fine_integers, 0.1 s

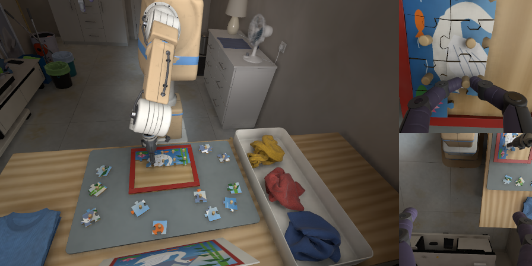R 279 54 616, 0 0 -100, 0 100 0, 126, tips 0 -74 146, 0 74 147. L 89 340 45, 0 3 -100, -13 99 3, 7, tips 0 12 146, 0 -11 146. Base. Camera 59 970 805, -21 -71 -68, -98 19 10
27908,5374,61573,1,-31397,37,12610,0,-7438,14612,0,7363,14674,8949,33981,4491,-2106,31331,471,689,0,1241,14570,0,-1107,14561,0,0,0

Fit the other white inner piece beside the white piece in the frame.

27907,5376,61570,1,-31407,21,12610,0,-7436,14613,0,7360,14675,8998,33937,4251,-2099,31333,467,0,0,498,14252,0,85,14064,-1,0,1
